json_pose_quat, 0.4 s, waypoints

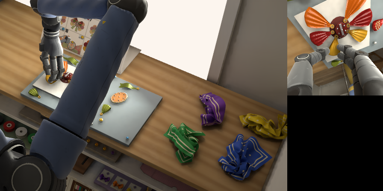R 633 133 64, -21 -8 -97, -41 -90 17, 22, tips 0 -28 177, 15 14 179, -15 18 180. Camera -436 -730 1416, 63 27 -73, 47 -88 8
{"arm": {"position": [0.633, 0.133, 0.064], "rotation": [0.064, 0.969, -0.220, -0.096], "gripper": 0.022, "thumb": [0.000, -0.028, 0.177], "index": [0.015, 0.014, 0.179], "middle": [-0.015, 0.018, 0.180]}}

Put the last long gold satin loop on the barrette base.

{"arm": {"position": [0.633, 0.132, 0.062], "gripper": 0.007, "thumb": [0.000, -0.016, 0.173], "index": [0.015, 0.006, 0.176], "middle": [-0.015, 0.004, 0.175]}}
